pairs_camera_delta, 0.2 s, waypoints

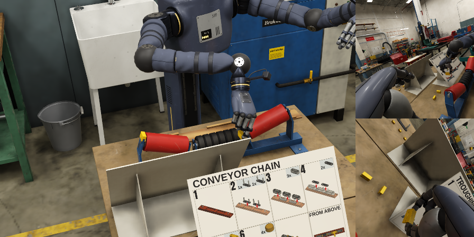R 209 45 1615, -19 87 45, 29 49 -82, 15, tips 15 26 124, 15 68 125, 7 45 63, -10 42 56, -22 42 51. L 574 -260 1734, -50 84 19, 32 -3 95, 96, tips 15 12 123, 21 -106 124, 4 -106 125, -13 -107 122, -28 -104 102. Camera 1079, -7 -84 -53

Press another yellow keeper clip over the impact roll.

R: position x=-26 y=-18 z=+3 rotation rx=+0.1 ry=+0.2 rz=+0.8 grip=-15 thumb thumb_x=+1 thumb_y=+15 thumb_z=-5 index index_x=+2 index_y=-16 index_z=-4 middle middle_x=+0 middle_y=+0 middle_z=+0 ring ring_x=+0 ring_y=+0 ring_z=+0 little little_x=+1 little_y=+0 little_z=+0 | L: position x=+0 y=+0 z=+0
